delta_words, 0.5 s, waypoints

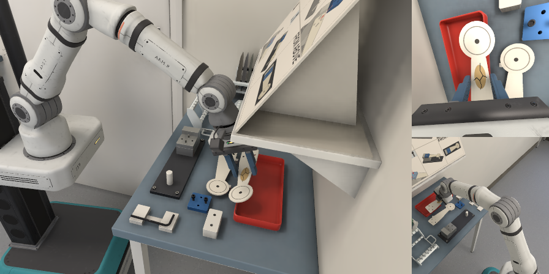R 121 495 564, 38 92 -9, -89 39 23, 39. Camera 553, 2 57 82, 100 -4 0

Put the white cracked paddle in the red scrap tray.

R right 27 down 5 near 8 tipright 1 close 7
